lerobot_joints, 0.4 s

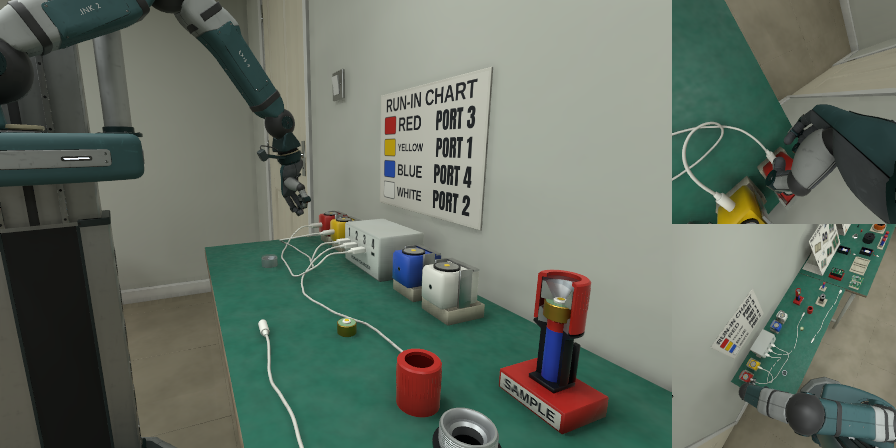R joints -99 51 91 21 -86, 4 581 887, 57 27 -78, -82 10 -56, 14, tips 17 27 106, 17 67 107, 6 44 74. Torso joints 707. Base. Camera 885 155 1060, -84 50 -21, 51 86 -1
{"j1.pos": -98.7, "j2.pos": 51.0, "j3.pos": 91.3, "j4.pos": 21.4, "j5.pos": -85.9, "grip.pos": 15, "thumb_x.pos": 17.4, "thumb_y.pos": 26.5, "thumb_z.pos": 106.0, "index_x.pos": 17.2, "index_y.pos": 67.4, "index_z.pos": 107.5, "middle_x.pos": 6.4, "middle_y.pos": 43.7, "middle_z.pos": 73.9, "t1.pos": 707.1, "forward.pos": 0.0, "left.pos": 0.0, "turn_left.pos": 0.0}

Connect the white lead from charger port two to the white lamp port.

{"j1.pos": -99.3, "j2.pos": 45.7, "j3.pos": 97.0, "j4.pos": 21.4, "j5.pos": -85.8, "grip.pos": 15, "thumb_x.pos": 17.5, "thumb_y.pos": 26.5, "thumb_z.pos": 106.0, "index_x.pos": 17.1, "index_y.pos": 67.1, "index_z.pos": 107.5, "middle_x.pos": 6.4, "middle_y.pos": 43.5, "middle_z.pos": 73.7, "t1.pos": 707.0, "forward.pos": 0.1, "left.pos": 0.0, "turn_left.pos": 0.0}
